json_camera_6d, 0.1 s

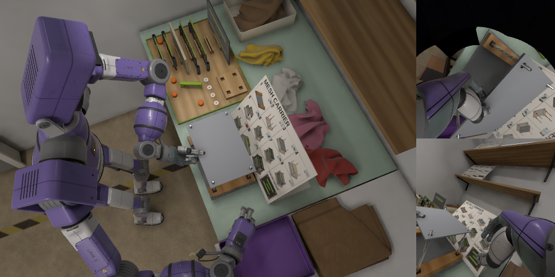R 110 264 1155, 14 -21 97, 52 -81 -26, 34, tips 15 23 124, 24 71 125, 6 71 125, -10 40 66. L -21 56 1315, 99 -4 -12, -12 -33 -94, 0, tips 14 -42 122, 21 -55 124, 4 -55 122, -10 -43 55. Base. Camera 1414, -5 -35 -94
{"right": {"position": [0.110, 0.264, 1.155], "rotation": [-0.841, -0.541, 0.004, 0.522, -0.813, -0.257], "gripper": 0.034, "thumb": [0.015, 0.023, 0.124], "index": [0.024, 0.071, 0.125], "middle": [0.006, 0.071, 0.125], "ring": [-0.010, 0.040, 0.066]}, "left": {"position": [-0.021, 0.056, 1.315], "rotation": [0.002, -0.943, 0.333, -0.124, -0.331, -0.936], "gripper": 0.000, "thumb": [0.014, -0.042, 0.122], "index": [0.021, -0.055, 0.124], "middle": [0.004, -0.055, 0.122], "ring": [-0.010, -0.043, 0.055]}, "base": [0.000, 0.000, 0.000]}

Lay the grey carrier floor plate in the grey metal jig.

{"right": {"position": [0.110, 0.264, 1.155], "rotation": [-0.841, -0.541, 0.004, 0.522, -0.813, -0.257], "gripper": 0.034, "thumb": [0.015, 0.022, 0.124], "index": [0.024, 0.071, 0.125], "middle": [0.006, 0.071, 0.125], "ring": [-0.010, 0.040, 0.066]}, "left": {"position": [-0.021, 0.057, 1.317], "rotation": [0.002, -0.943, 0.332, -0.125, -0.330, -0.936], "gripper": 0.000, "thumb": [0.018, -0.074, 0.103], "index": [0.019, -0.035, 0.113], "middle": [0.005, -0.041, 0.114], "ring": [-0.010, -0.043, 0.055]}, "base": [0.000, 0.000, 0.000]}
